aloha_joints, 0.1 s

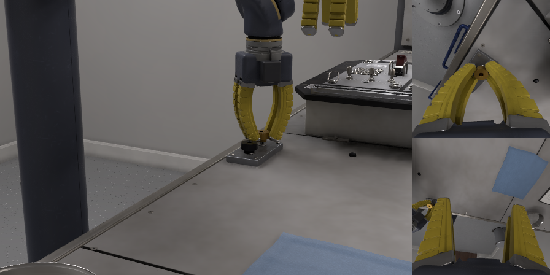R joints 80 64 -76 86 124 -117 72, 591 -529 1030, 0 0 -100, -20 -98 0, 110. L joints 70 -13 -100 68 -134 93 168, 498 -226 807, 0 0 -100, 93 36 0, 17. Camera 540 -1278 1103, -13 95 -27, 99 13 0
[1.224, -0.231, -1.747, 1.191, -2.343, 1.626, 2.932, 0.16, 1.390, 1.119, -1.319, 1.505, 2.162, -2.034, 1.253, 1.00]

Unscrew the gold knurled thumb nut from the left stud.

[1.232, -0.233, -1.760, 1.191, -2.325, 1.613, 2.844, 0.15, 1.390, 1.119, -1.319, 1.505, 2.162, -2.034, 1.253, 1.00]
